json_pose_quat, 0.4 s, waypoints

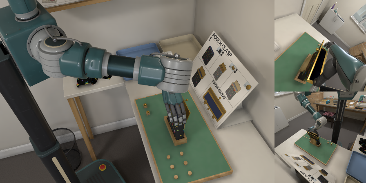R 430 -276 187, 0 0 -100, -36 -93 0, 96, tips 15 -36 107, 22 129 107, 4 131 108, -13 131 105, -30 123 86. Base. Camera -58 -823 1066, 34 61 -72, 82 -57 -9
{"arm": {"position": [0.430, -0.276, 0.187], "rotation": [0.001, -0.983, 0.183, 0.000], "gripper": 0.096, "thumb": [0.015, -0.036, 0.107], "index": [0.022, 0.129, 0.107], "middle": [0.004, 0.131, 0.108], "ring": [-0.013, 0.131, 0.105], "little": [-0.030, 0.123, 0.086]}, "base": [0.000, 0.000, 0.000]}

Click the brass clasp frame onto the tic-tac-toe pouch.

{"arm": {"position": [0.430, -0.275, 0.177], "index": [0.021, 0.129, 0.107], "little": [-0.030, 0.125, 0.084]}}
